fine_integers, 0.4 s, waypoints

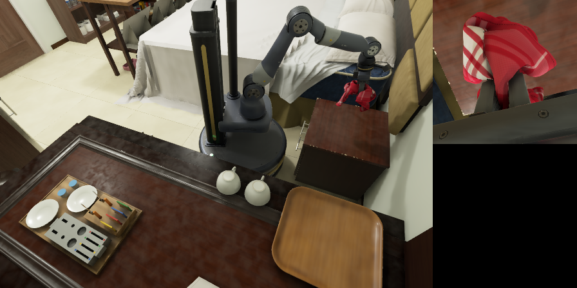R 591 -14 258, 19 -7 -98, -34 -94 0, 11. Base. Camera 33 -1028 996, -13 64 -75, 99 11 -8
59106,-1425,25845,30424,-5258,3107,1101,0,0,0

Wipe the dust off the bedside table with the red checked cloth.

65961,1472,19352,29846,-5191,5468,586,-7,3,-1
